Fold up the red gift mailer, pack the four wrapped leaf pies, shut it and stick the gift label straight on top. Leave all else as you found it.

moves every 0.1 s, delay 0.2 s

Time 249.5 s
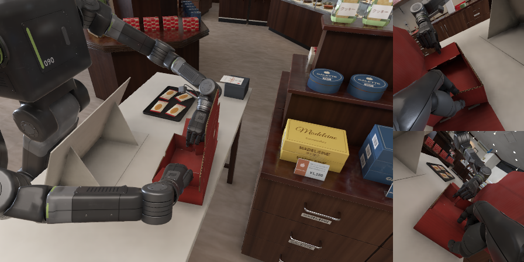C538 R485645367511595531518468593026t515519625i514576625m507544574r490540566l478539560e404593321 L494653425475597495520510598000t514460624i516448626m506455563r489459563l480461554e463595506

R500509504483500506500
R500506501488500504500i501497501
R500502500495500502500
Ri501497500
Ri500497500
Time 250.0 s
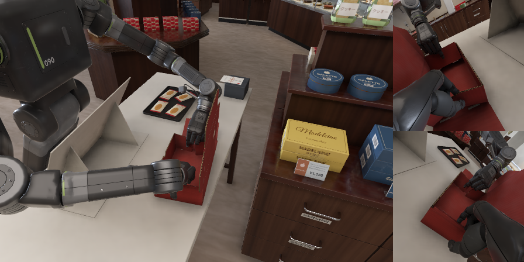C538 R485649368501600506519494598026t515519625i515575626m507544574r490540566l478539560e410588322 L494653425475597495520510598000t514460624i516448626m506455563r489459563l480461554e463595506

Rm499499501
R499501499499500500500t500502500
R499503502496501501500t500505500i500499500
R498506506492503502500
R498506506493503502500t500505500m500501501
R498504503496501501500t500504500
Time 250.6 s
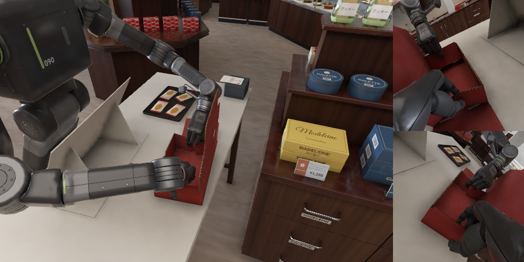C538 R485649368501600503520497598023t515521625i515575626m506543574r490540566l478539560e411588322 L494653425475597495520510598000t514460624i516448626m506455563r489459563l480461554e463595506

R499501499t500504500
Rt500504500
Rt500504500
R500500498t499504500
Rt499504500
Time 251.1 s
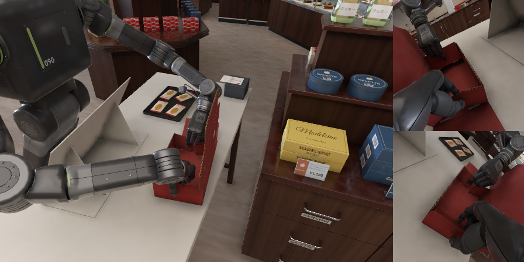C538 R485650370499600496522504598017t516528625i515575626m506544574r490540566l478539560e412587322 L494653425475597495520510598000t515460624i516448626m506455563r489459563l480461554e463595506

Rt500504500
R499501498499500500500t500500499i500497500
Rt501506498i501490498m500500499r500500499l501500499
R500501499m500500498r500500498
Rt500506498l500501498
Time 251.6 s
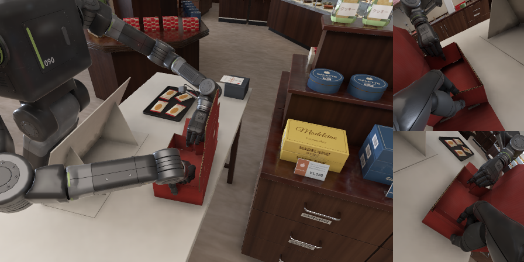C538 R485650370499600496522504598013t515532625i515575626m506544574r490540566l478539560e412587322 L494653425475597495520510598000t514460624i516448626m506455563r489459563l480461554e463595506

R499500499t500507498i500493499m500499498r500500498
Rt500509498i500492499l500500498
Rt501510497i501491498m500499498r500501498
Rt501511497i501490498m500499498
Rt501512496i501489498m500499497
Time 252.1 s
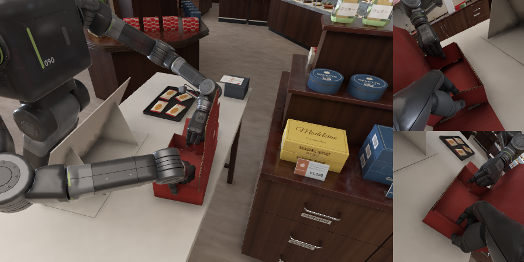C538 R485650370499600495522505598009t515533624i515571625m506544572r490540564l479540557e412587322 L494653425475597495520510598000t515460624i516448626m506455563r489459563l480461554e463595506

Rt501513496r500500499l500501499
Rt501515495i501489497
Rt502516495i502487497
Rt502518494
Ri502486496m500499498r500500499
Rt502520493i501485496l500500499
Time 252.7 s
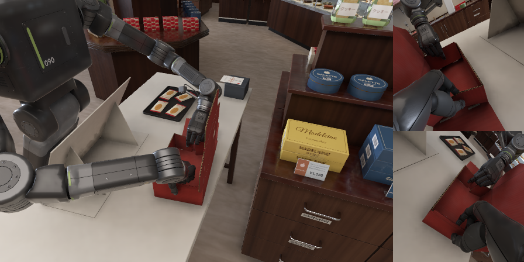C538 R485650370499600495522505598007t515534624i516568625m506545571r490541562l478540556e412587323 L494653425475597495520510598000t515460624i516448626m506455563r489459563l480461554e463595506

Ri501483495
Rt502522492i502483495m500499498
Rt503523491i503482495r499501499
hold
Rt503524490i503480494m500499498
Rt503525489i503479493r500500499l501500499
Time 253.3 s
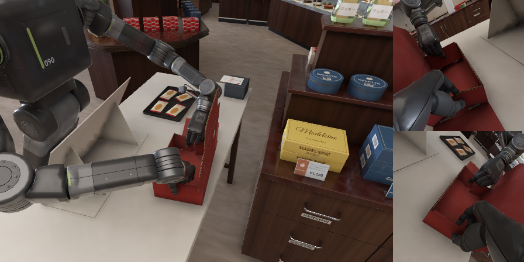C538 R485650370499600495521505598007t515535624i515567625m506545569r490541560l478540555e412587322 L494653425475597495520510598000t515460624i516448626m506455563r489459563l480461554e463595506

Rt503526489i503478493
Rt503527488i503477492m501499498
hold
Rt504529487i503476491
Rt504529486i503475490r500501499l500501499
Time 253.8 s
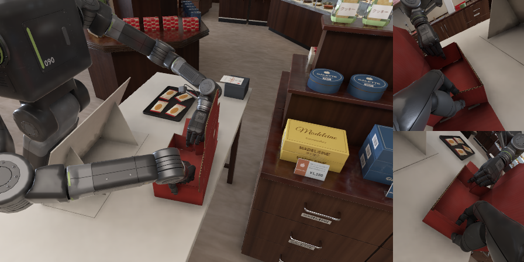C538 R485650369499600495522505597006t515535624i516567625m506545567r490541559l479540554e412587322 L494653425475597495520510598000t515460624i516448626m506455563r489459563l480461554e463595506

Rt504530486i504474490
Rt505531485i505473489
R500500500499500500500i504472488m500500499r500500499
R499501501498500501500t503532484i501470487
R498502502496500502500
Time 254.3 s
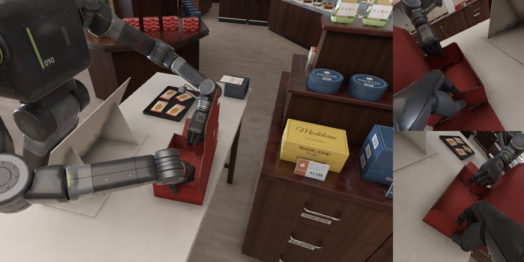C538 R485650369499600495522505597004t516537623i519567625m507544565r490542558l478541553e412587322 L494653425475597495520510598000t515460624i516448626m506455563r489459563l480461554e463595506

R499503502494499502500t502534482i495471487l500500499
R501503502494499501500
R502504501494500500500t507535480i503470486r500501499
R502504501494500500500t509537479m500500499
R502504501496500501500
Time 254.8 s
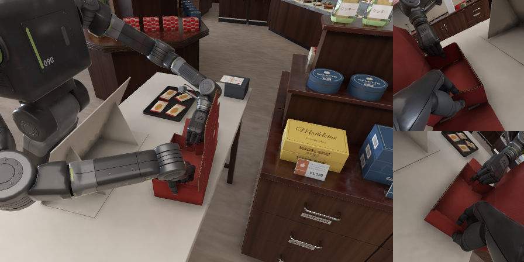C538 R484651369497599488522512597002t514537623i515564624m507545565r490542558l478541552e414586323 L494653425475597495520510598000t514460624i516448626m506455563r489459563l480461554e463595506

R502505501t509538478i506470486r500500499
Rt509539476i506469485
R502505500498500500500
R502506500
hold
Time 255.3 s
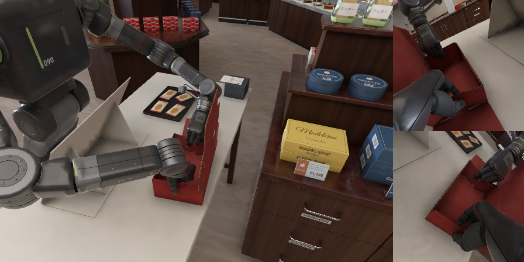C538 R484651369496599484521517596001t514537623i516563623m507545564r490543557l478541552e415585324 L494653425475597495520510598000t514460624i516448626m506455563r489459563l480461554e463595506

hold
hold
hold
R501505501496500500500
R501504502493500501500
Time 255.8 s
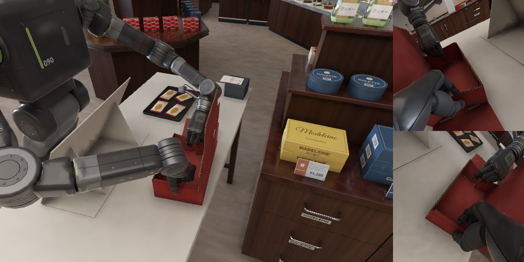C538 R484651369495598483521518596000t515538623i517563623m507545564r490543557l478541552e415585324 L494653425475597495520510598000t514460624i516448626m506455563r489459563l480461554e463595506

R502503502492501501500e509494504
R502502502493501501500 L498507502
R502502502495500501500
hold
Rt509539476m500501499l500501499
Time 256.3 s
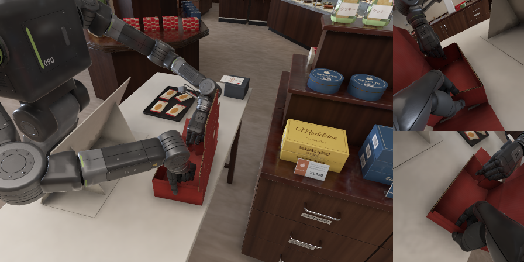C538 R484651369494596473521528594000t515538623i517562623m507545564r490543557l478541552e418583325 L494653425475597495520510598000t514460624i516448626m506455563r489459563l480461554e463595506

hold
R501503501
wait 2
R501505501
R501508500500500500500
R501510500501500499500
R501512500t506537478i505468483
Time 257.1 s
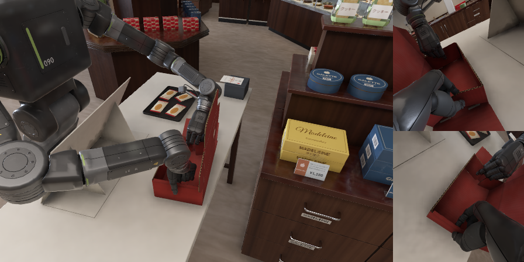C538 R484651369493596473521528594001t515538623i517562623m507546563r490543556l478542551e418583325 L494653425475597495520510598000t514460624i516448626m506455563r489459563l480461554e463595506

R501514500500500500500
R501516500
R501515499500500500500
Ri504473486
hold
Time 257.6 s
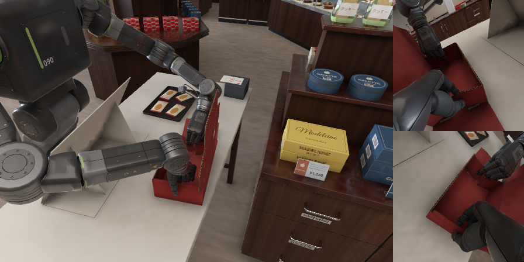C538 R485652369494597475521526594000t515536623i518557621m507546562r490543556l478542551e418584326 L494653425475597495520510598000t514460624i516448626m506455563r489459563l480461554e463595506

hold
R500512498503500500500t502522491i501487494
R500512498506500500500t499500500i500499500
R500512497508500499500t500499500i500501501
R500510496508500499500i501503501
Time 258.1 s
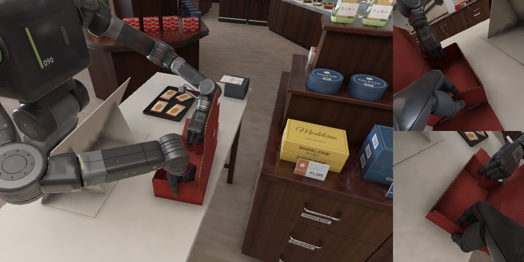C538 R485653370495597477521523595001t515535623i517556621m507546562r490543556l478542551e417585325 L494653425475597495520510598000t514460624i516448626m506455563r489459563l480461554e463595506

R499506495509501499500t501502499
R499505494509501498500i500501500
R499501493508501499500t501506498
R498495492506501500500t501508498
R499489494506501500500t500508499i498507503m499497512r500497510l501497509
